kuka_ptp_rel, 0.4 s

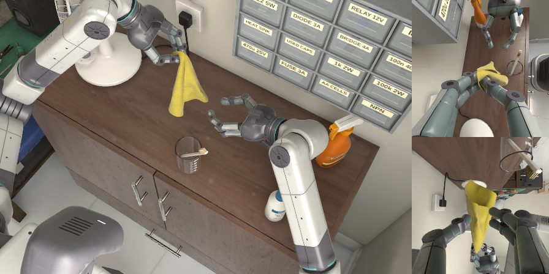R joints 62 23 -37 107 88 -66 -123, 627 56 1025, 8 92 -37, -100 5 -8, 30, tips 0 -24 146, 12 23 147, -12 23 147. L joints 85 41 -35 108 87 -101 59, 640 185 1135, 31 -46 -83, -95 -8 -31, 0, tips 0 8 146, 12 -3 148, -12 -5 147. Torso joints 170. Camera 118 -215 1950, 41 25 -88, 53 -85 1

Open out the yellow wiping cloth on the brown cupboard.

R: GRIP(30.2)
